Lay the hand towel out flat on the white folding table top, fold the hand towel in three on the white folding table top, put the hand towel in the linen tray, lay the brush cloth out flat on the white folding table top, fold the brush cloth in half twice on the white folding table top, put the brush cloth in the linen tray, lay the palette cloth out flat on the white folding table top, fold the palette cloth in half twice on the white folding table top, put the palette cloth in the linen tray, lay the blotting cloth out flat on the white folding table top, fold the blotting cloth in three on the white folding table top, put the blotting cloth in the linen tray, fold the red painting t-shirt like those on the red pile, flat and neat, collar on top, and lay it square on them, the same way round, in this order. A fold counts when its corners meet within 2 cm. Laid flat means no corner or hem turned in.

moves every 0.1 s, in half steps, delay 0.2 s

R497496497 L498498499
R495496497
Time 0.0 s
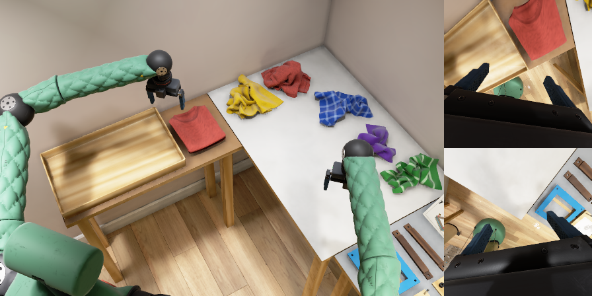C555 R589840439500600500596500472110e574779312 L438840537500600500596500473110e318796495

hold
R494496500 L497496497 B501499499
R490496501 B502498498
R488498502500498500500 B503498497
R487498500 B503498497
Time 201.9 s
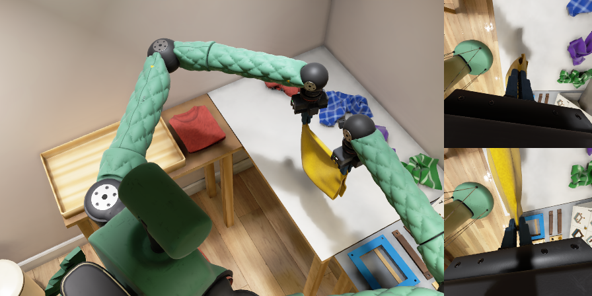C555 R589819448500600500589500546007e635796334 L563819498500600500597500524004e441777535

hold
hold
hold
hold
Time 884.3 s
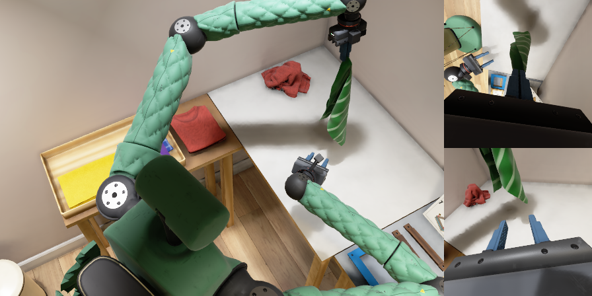C555 R576853482546543578586500449044e637834349 L591778528507599488589500546002e463749528

hold
hold
hold
R494498527503508497500
R490498555507516494500e476518578
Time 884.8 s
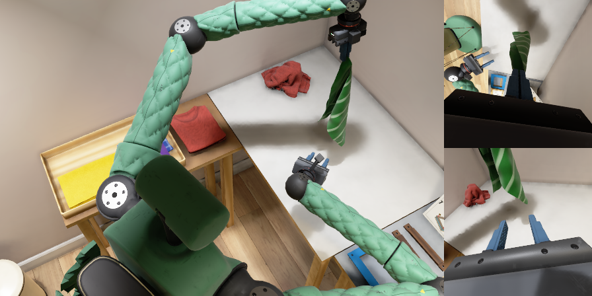C555 R576853482546543578586500449044e637834348 L591778528507599488589500546002e463749528

R484498572507518494500
R486496571506518492500
R485498569507520494500e461522593
R487496567508520493500
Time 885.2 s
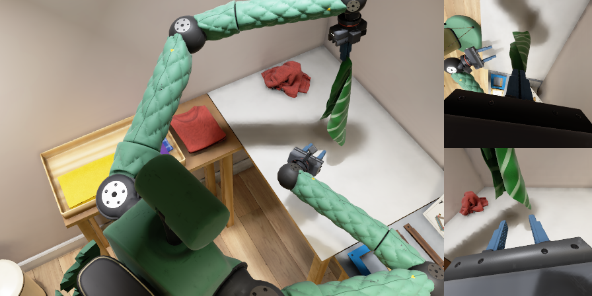C555 R575853493555538574580499441044e633837361 L591778528507599488589500546002e463748528

R487494567508518493500
R489496566508518493500e456514582
R487496569508520493500
R487498562507518494500
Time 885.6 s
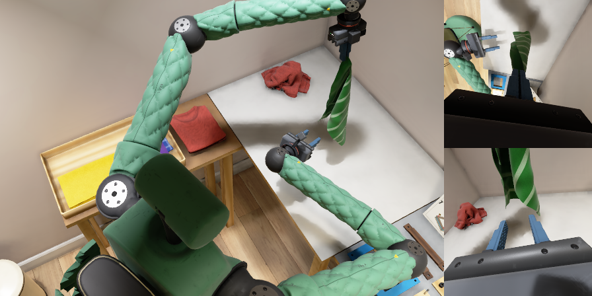C555 R573853508567531567571499430044e625841380 L591778528507599488589500546002e463748528

R491498538
hold
R501494496502500499500
hold
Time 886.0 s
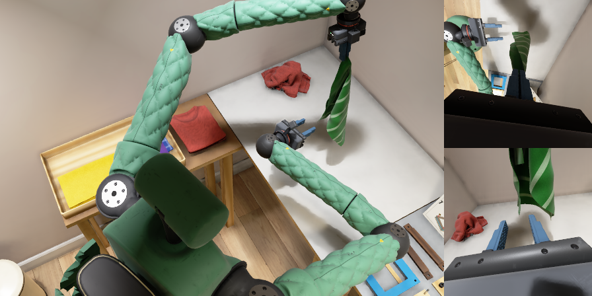C555 R571853519574527561564500423044e616843394 L591778529507599488589500546002e463749528

hold
hold
hold
R501498498e501496502
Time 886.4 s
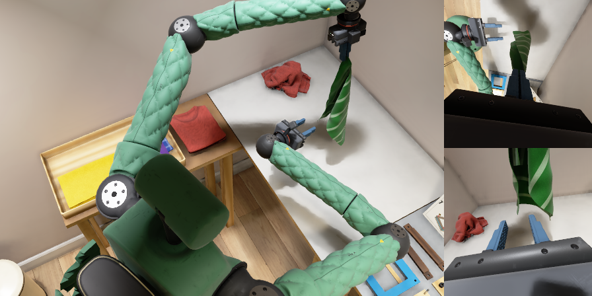C555 R570853519574526562564500423044e616843394 L591778528507599488589499546002e463749528

R503498495
hold
L501496496
hold
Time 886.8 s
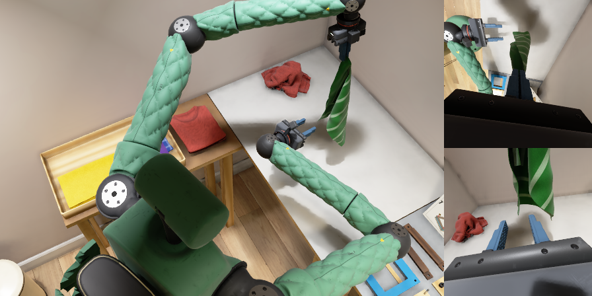C555 R571853519574526562564500423044e616842395 L591778528507599488589499546002e463749528

hold
hold
hold
hold
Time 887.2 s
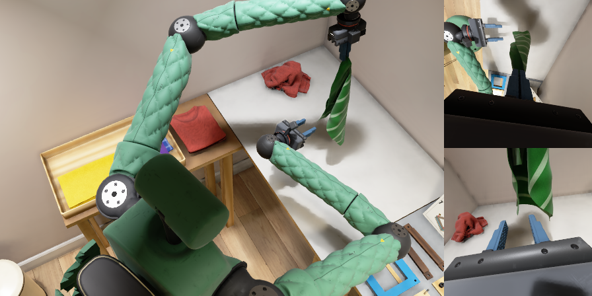C555 R571853519574526562564500423044e616842394 L591778528507599488589499546002e463749528

hold
hold
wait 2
R515494508500500500497
R531492520500500500490
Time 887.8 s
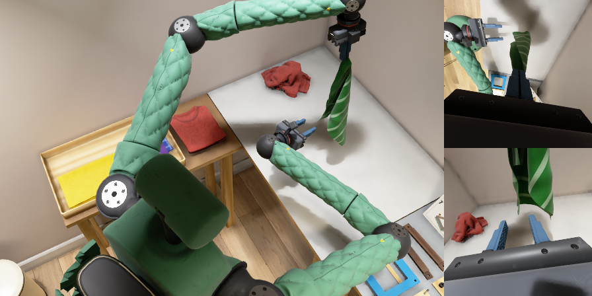C555 R571853519574526562564500423044e616842394 L591778528507599488589499546002e463749528

R539492526
R537492524e502490501
R534492523500500500500
R531494520
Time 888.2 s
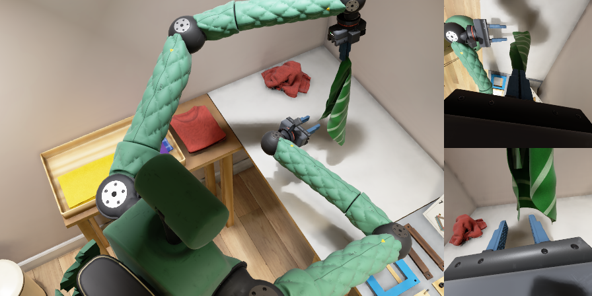C555 R576852523574526561564500423044e617841394 L591778528507599488589499546002e463749528

R521496513
hold
hold
hold
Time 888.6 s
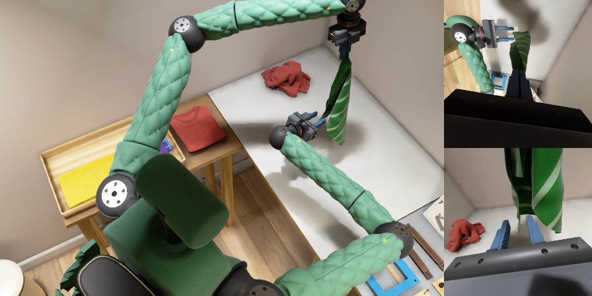C555 R582852527575526561564500423034e618839394 L591778528507599488589499546002e463749528

hold
R499496496500500500503
hold
hold
R499498498500500500496
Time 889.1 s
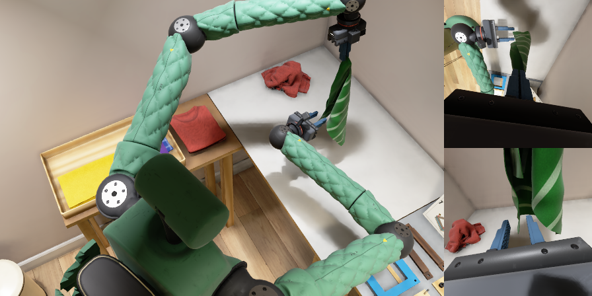C555 R582852527574526561564500423034e618839394 L591778528507599488589499546002e463748528

R502502499
R503510503
R506516505e495506506
R504518507
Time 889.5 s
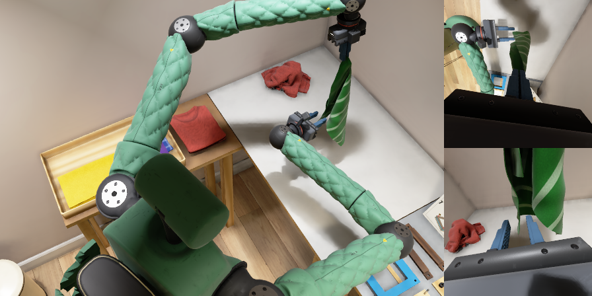C555 R583852528574526561564500423033e618839394 L591778528507599488589499546002e463748528

R506516507
R507516508
R506512505
hold
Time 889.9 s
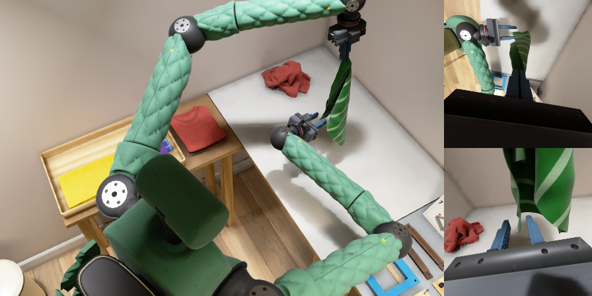C555 R584857530575526561564500423033e617840394 L591778528507599488589500546002e463749528

R499498498
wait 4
R501496496
hold
hold
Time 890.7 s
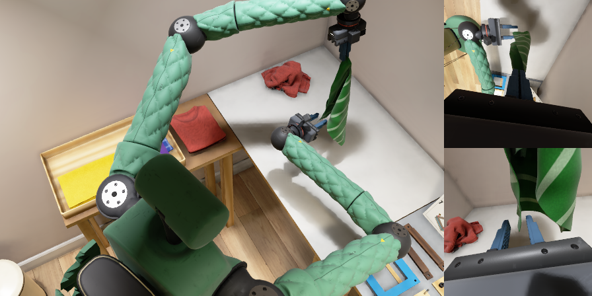C555 R584858531574526561564500423033e616842395 L591778528507599488589499546002e463749528

hold
R499496498502500499491
hold
R499496496500500500500
hold
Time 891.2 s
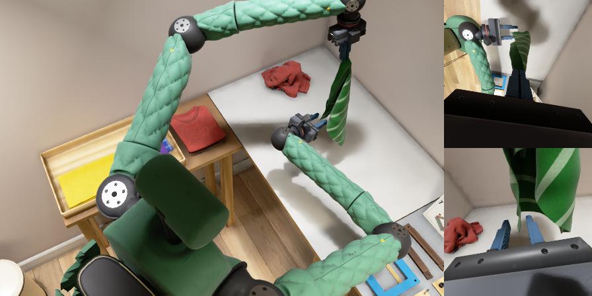C555 R585858530574526562564500423028e616842394 L591778528507599488589499546002e463749528

R499496498500500500492
R499496498
hold
R501496498
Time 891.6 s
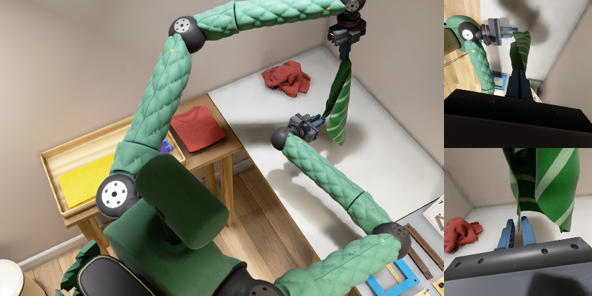C555 R584858530574526561564500423016e616842394 L591778528507599488589499546002e463749528

R501496498500500500494
hold
R499494496
R499494496500500500497
hold
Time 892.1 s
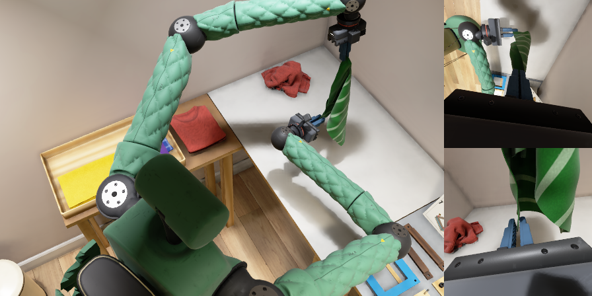C555 R585858530574526561564500423009e616842394 L591778528507599488589499546002e463749528

R499498498500500500507
hold
hold
R501496496502500499491
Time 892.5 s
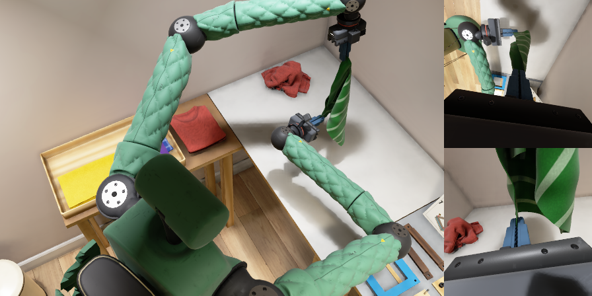C555 R585858530574526561564500423006e616841394 L591778528507599488589499546002e463749528

R499496496
R499496498500500500500
R499496498
hold
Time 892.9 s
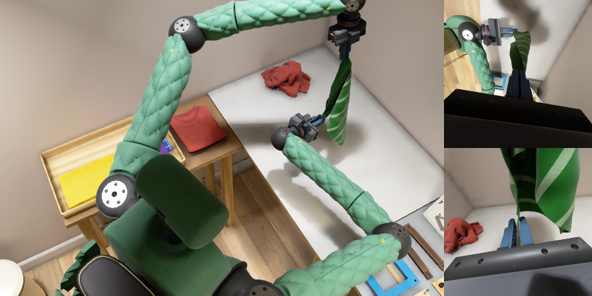C555 R585858530574526562564500423004e616842394 L591778528507599488589499546002e463749528

hold
hold
hold
hold
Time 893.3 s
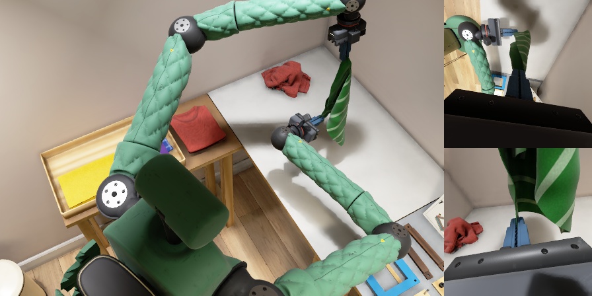C555 R584858530574526561564500423002e616842394 L591778528507599488589499546002e463749528

hold
hold
hold
hold
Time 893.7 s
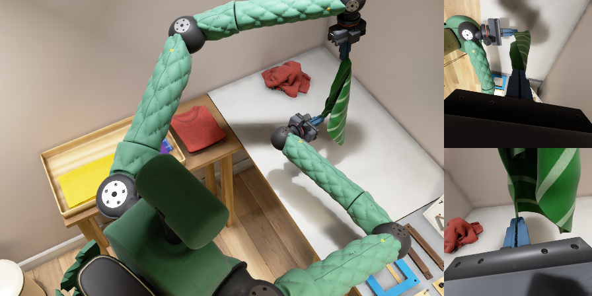C555 R584858530574526561564500423002e616842394 L591778528507599488589499546002e463749528

hold
R497486484492492502500e512486490 L496500501
R494476473484484503500 L494502508
R493472464480482504500 L492502509
R492476465481482506500 L494504508
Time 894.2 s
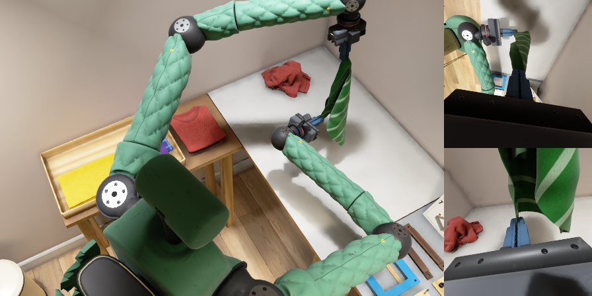C555 R584857530573528562565498424002e618840393 L591778529507599488589499546002e462749528

R492474467481480506500 L493504511
R492476467480480504500e527466471 L493504511
R492474467480480504500 L493504511
R493472464480482504500 L493506511
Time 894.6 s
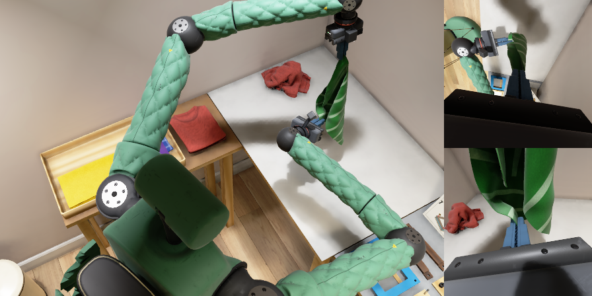C555 R583852523563539567575491435002e624834386 L589779532507599488589499546002e461750529

R493472464480482504500 L491506511
R498470467480480504500 L491506511
R503468468480480504500 L491508511
R509466466480482504500e524458468 L493510511
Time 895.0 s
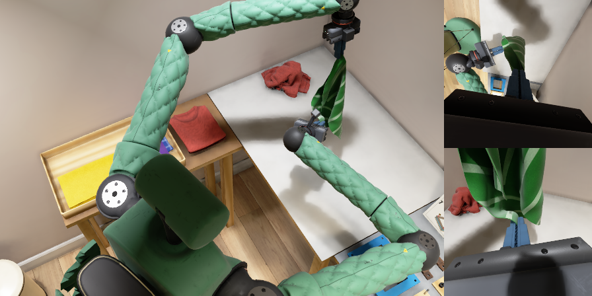C555 R581847516553550569584484447002e630826380 L588781535507599488589500546002e459751530

R509466468481482506500 L491510511
R514464469479480506500 L490512509
R514462469478480504500 L488512510
R514462469480480504500 L488514510
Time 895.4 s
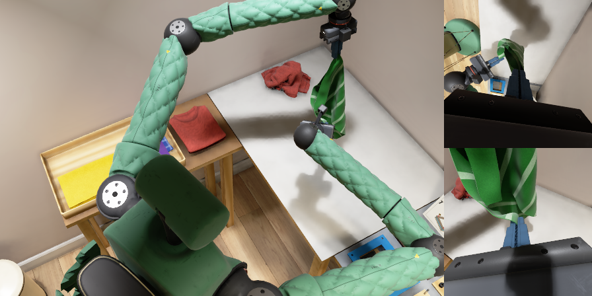C555 R583841509541561567590480462002e635817372 L586784538507599488589500546002e458753531

R514464469480482504500 L489516514
R514464469480480504500e511462474 L491516513
R514464469480480504500 L491516513
R515464468480480504500 L491516511
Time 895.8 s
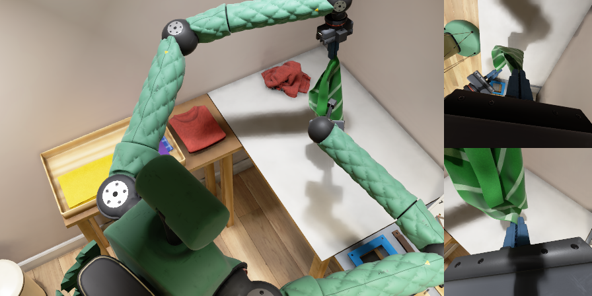C555 R586833503530572562595479479002e638809365 L584788540507599488589500546002e456755532

R514468471480482504500 L490518509
R515462475480482504500 L492514509
R516462478478482504500 L491516511
R518466482480482504500 L491516511
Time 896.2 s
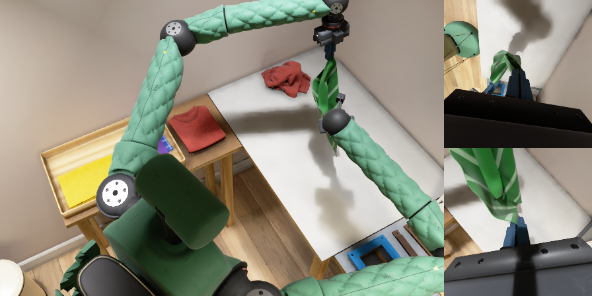C555 R589828498521580556598479494002e641801359 L583791543507599488589499546002e454757534

R520468484480480504500 L490518509
R521468485480480504500 L490520507
R521466487480482504500 L490518507
R520468490480482504500 L492518507
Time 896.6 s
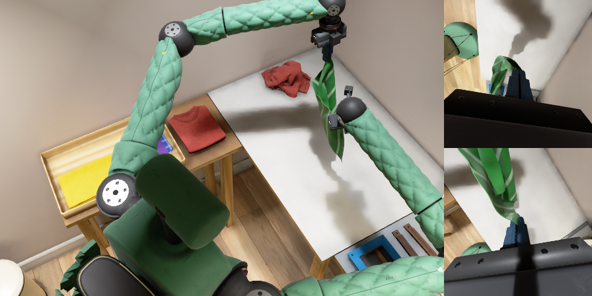C555 R594820493510589544598483512002e641795357 L581796546507599488589500546002e453759535

R520466490480480504500 L491518505
R522468489480480504500 L489518505
R522468489480482504500e493480525 L488518508
R522468489480482504500 L490518509
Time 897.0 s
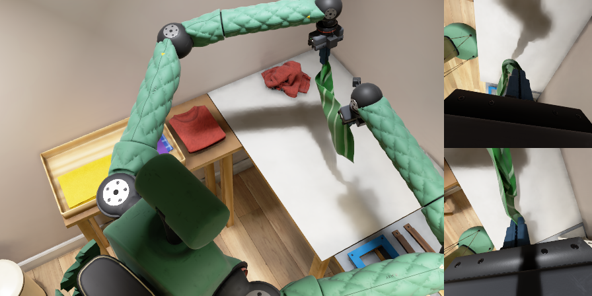C555 R598814491502595532595489528002e641790358 L580801547507599488589499546002e451762536

R520466490480482504500 L490518509
R519470488480482504500 L492518507
R512480492488488502500 L495508504
hold
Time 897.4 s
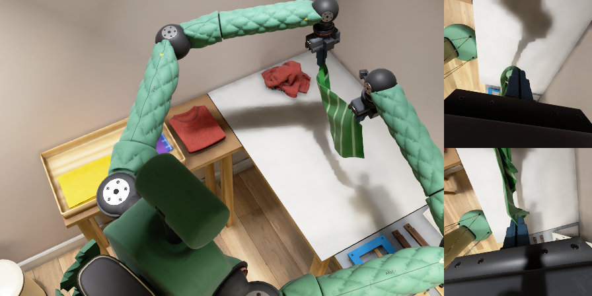C555 R603807489495598518591497542002e640785362 L578805550507599488589500546002e449764537

hold
R497496497 L499496496
hold
hold
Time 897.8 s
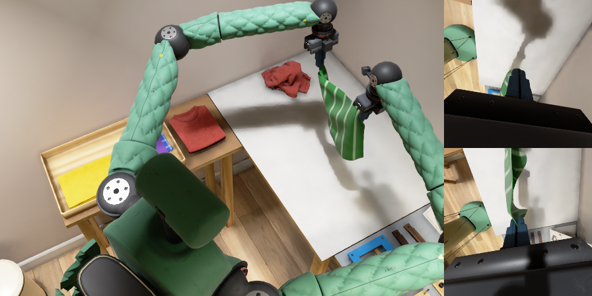C555 R605805489493599512589500547002e639783363 L578807550507599488589500546002e448765537

L499498498
R496498501 L501498498
hold
hold
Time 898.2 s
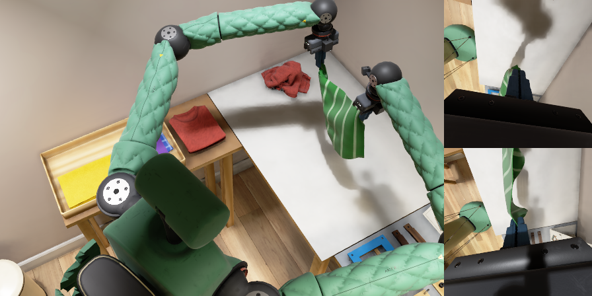C555 R605805488493599512589500546002e639783363 L578807550507599488589500546002e448765537

hold
hold
hold
hold
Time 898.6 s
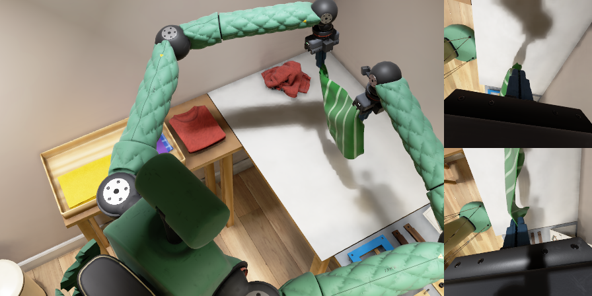C555 R605805489493599512589500546002e639783363 L578807550507599488589500546002e449765537

hold
hold
hold
hold
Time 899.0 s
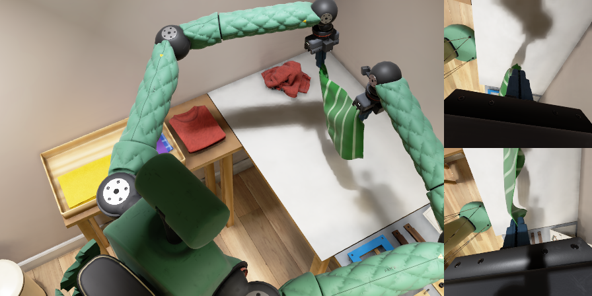C555 R605805489493599512589500546002e639783363 L578807550507599488589499546002e449765537

hold
hold
hold
hold
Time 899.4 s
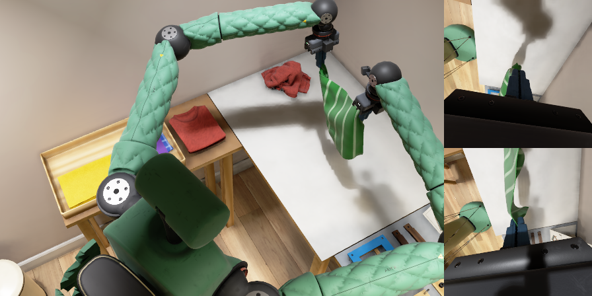C555 R605805489493599512589500546002e639783363 L578807550507599488589500546002e449765537

hold
hold
R499482502497500497500 L502510491490500495500
R498468507493500496500 L504526484480500489500
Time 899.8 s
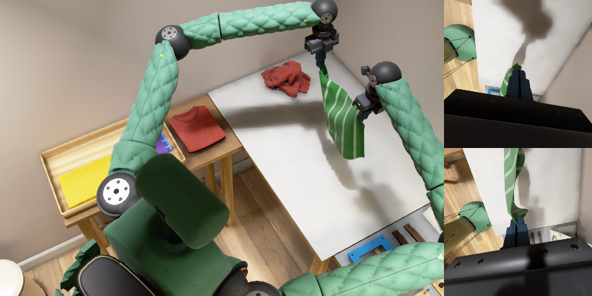C555 R605805489493599512589500546002e639783363 L578807550507599488589500546002e449765537

R495462510490500495500 L504534484475500487500e506552507
R495462512489500493500e482468543 L504532484475500485500
R495460510489500493500e480450537 L505532482473500485500
R496460507490500495500e479438534 L505530482475500487500
